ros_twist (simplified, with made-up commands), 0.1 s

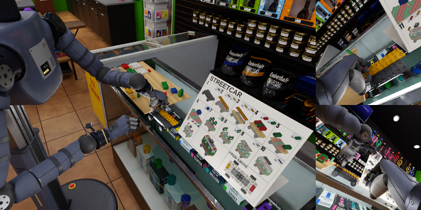R 449 -52 75, 78 37 -50, 45 22 87, 0, tips 21 44 80, 18 47 124, 6 43 74, -10 40 66, -22 39 60. L 544 105 33, 2 -1 -100, -85 -52 -1, 1, tips 18 -33 105, 20 -55 102, 6 -43 72, -9 -41 65, -21 -39 58. Base. Camera 511 -748 674, 2 82 -58, 100 -3 0

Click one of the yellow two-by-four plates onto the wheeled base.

right_twist: {linear: {x: 0.000, y: 0.000, z: 0.000}, angular: {x: 0.00, y: 0.00, z: 0.00}}
right_gripper: {position: 0.000}
right_thumb: {thumb_x: 0.000, thumb_y: 0.000, thumb_z: 0.000}
right_index: {index_x: 0.000, index_y: 0.000, index_z: 0.000}
right_middle: {middle_x: 0.000, middle_y: 0.000, middle_z: 0.000}
right_ring: {ring_x: 0.000, ring_y: 0.000, ring_z: 0.000}
right_little: {little_x: 0.000, little_y: 0.000, little_z: 0.000}
left_twist: {linear: {x: 0.003, y: -0.001, z: 0.012}, angular: {x: 0.00, y: 0.00, z: 0.00}}
left_gripper: {position: 0.001}
left_thumb: {thumb_x: 0.000, thumb_y: 0.000, thumb_z: 0.000}
left_index: {index_x: 0.000, index_y: 0.000, index_z: 0.000}
left_middle: {middle_x: 0.000, middle_y: 0.000, middle_z: 0.000}
left_ring: {ring_x: 0.000, ring_y: 0.000, ring_z: 0.000}
left_little: {little_x: 0.000, little_y: 0.000, little_z: 0.000}
cmd_vel: {linear: {x: 0.000, y: 0.000}, angular: {z: 0.00}}
